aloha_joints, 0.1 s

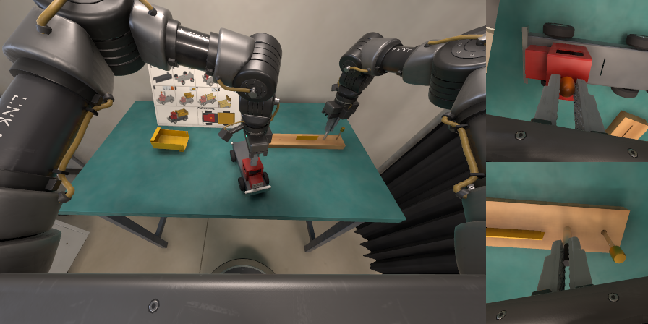R joints 107 24 -130 57 -70 31 -72, 657 -361 88, 0 0 -100, 27 -96 0, 7. L joints 114 -5 -106 97 -69 22 112, 455 -31 131, -1 0 -100, 99 17 -1, 17. Torso joints 707. Base. Head 0 52. Camera 125 0 536, 62 0 -79, 0 -100 0
[1.994, -0.085, -1.858, 1.686, -1.200, 0.392, 1.949, 0.16, 1.867, 0.413, -2.275, 0.996, -1.218, 0.536, -1.264, 0.06, 0.707, 0.000, 0.000, 0.000, 0.002, 0.906]

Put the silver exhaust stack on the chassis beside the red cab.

[1.991, -0.086, -1.859, 1.684, -1.199, 0.390, 1.949, 0.00, 1.867, 0.413, -2.275, 0.995, -1.217, 0.536, -1.264, 0.00, 0.707, 0.000, 0.000, 0.000, 0.003, 0.906]
